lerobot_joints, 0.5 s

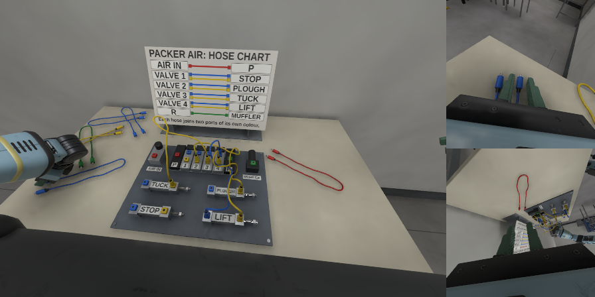R joints 103 84 -71 75 134 -88 -77, 464 -519 251, 26 70 -67, -94 34 0, 25. L joints 109 69 -122 81 51 -91 -43, 381 698 26, -31 76 -57, 93 38 0, 25. Torso joints 435. Base. Head 5 50. Camera 175 7 522, 64 6 -76, 9 -100 0
{"right_j1.pos": 103.4, "right_j2.pos": 84.4, "right_j3.pos": -71.4, "right_j4.pos": 74.6, "right_j5.pos": 133.8, "right_j6.pos": -88.1, "right_j7.pos": -77.3, "right_grip.pos": 23, "left_j1.pos": 109.2, "left_j2.pos": 69.5, "left_j3.pos": -122.3, "left_j4.pos": 80.9, "left_j5.pos": 50.8, "left_j6.pos": -91.2, "left_j7.pos": -43.1, "left_grip.pos": 23, "t1.pos": 435.1, "forward.pos": 0.0, "left.pos": 0.0, "turn_left.pos": 0.0, "pan.pos": 5.4, "tilt.pos": 49.9}

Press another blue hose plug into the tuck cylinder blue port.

{"right_j1.pos": 103.4, "right_j2.pos": 84.4, "right_j3.pos": -71.4, "right_j4.pos": 74.6, "right_j5.pos": 133.8, "right_j6.pos": -88.1, "right_j7.pos": -77.3, "right_grip.pos": 23, "left_j1.pos": 107.2, "left_j2.pos": 68.5, "left_j3.pos": -121.8, "left_j4.pos": 79.4, "left_j5.pos": 51.1, "left_j6.pos": -89.8, "left_j7.pos": -42.4, "left_grip.pos": 23, "t1.pos": 435.4, "forward.pos": -0.1, "left.pos": -0.1, "turn_left.pos": 0.0, "pan.pos": 5.4, "tilt.pos": 49.8}
